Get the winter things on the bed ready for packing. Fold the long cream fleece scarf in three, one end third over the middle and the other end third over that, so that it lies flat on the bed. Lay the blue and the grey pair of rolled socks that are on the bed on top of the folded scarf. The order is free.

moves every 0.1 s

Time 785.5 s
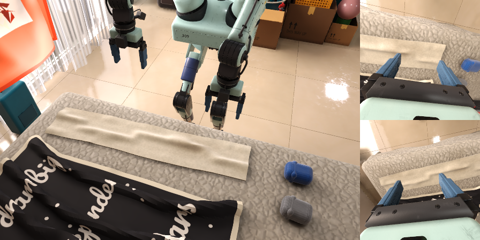C546 R452643455500600500594500467094e463552522 L532667417500600500594500467094e563568473

hold
R500501500
R500502500
R500505500e500505500 L500499500e501503502
R500507501e500508501 Le501505503
R500510501e501512501 Le502507504
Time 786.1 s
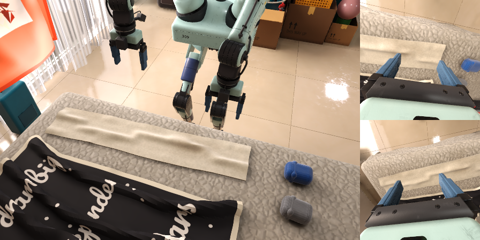C546 R452645455500600500594500467094e463553522 L532667417500600500594500467094e564569473

R500512501e501514501 Le502508505
R500515500e501516500 Le502509505
R500517500e500519500 Le502511506
R500519500e500520500 Le503512506
R500521500e500523500 Le503513506
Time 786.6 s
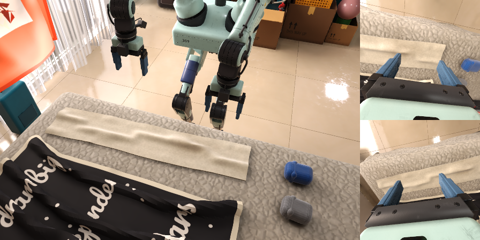C546 R452652456500600500594500467094e463560522 L532666417500600500594500467094e564573475

R500523499e500524500 L500499500e503514507
R500525499e500526500 Le503516507
R500526500e500527500 Le503517507
R500528500e500528500 Le503518507
R500528500e500528499 Le503518507
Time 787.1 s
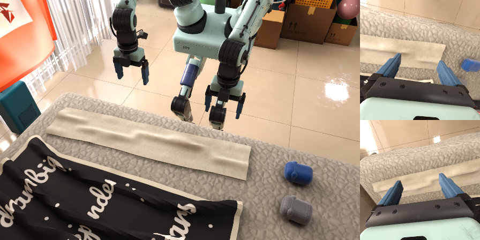C546 R452663455500600500594500467094e463571522 L532666417500600500594500467094e566579478

R500530499e500528499 Le503518506
R500530499e500528499 Le503518505
R500530500e499528498 Le503519505
R500530500e499528499 Le503519505
R499530500e499528499 Le503520505
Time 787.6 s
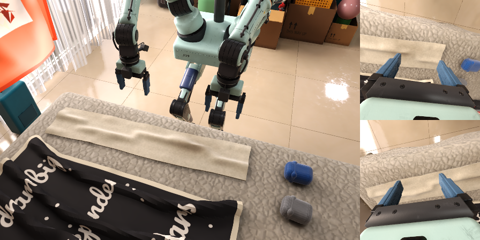C546 R452675455500600500594500467094e463582522 L532666417500600500594500467094e567587480

R500529500e498528499 Le503521504
R500528500e498528500 Le503521504
R500526500e498527500 Le502521503
R500525500e498526500 Le502521503
R500523500e499525501 Le502521502
